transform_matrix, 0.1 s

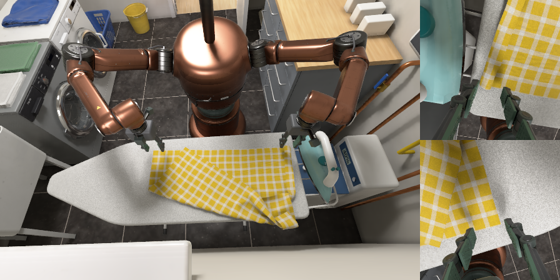R 580 -271 937, 1 -1 -100, -6 -100 1, 58. L 600 309 936, 0 -4 -100, -6 -100 4, 44. Camera 964 22 1730, -45 -5 -89, 3 100 -7
right matrix: 0.998 -0.060 0.007 0.580 -0.060 -0.998 -0.010 -0.271 0.007 0.009 -1.000 0.937; gripper: 0.058
left matrix: 0.998 -0.056 0.000 0.600 -0.056 -0.998 -0.037 0.309 0.002 0.037 -0.999 0.936; gripper: 0.044

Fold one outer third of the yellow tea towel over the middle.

right matrix: 0.998 -0.064 0.004 0.576 -0.064 -0.998 -0.006 -0.264 0.004 0.005 -1.000 0.913
left matrix: 0.997 -0.082 -0.003 0.599 -0.082 -0.995 -0.057 0.313 0.002 0.057 -0.998 0.914
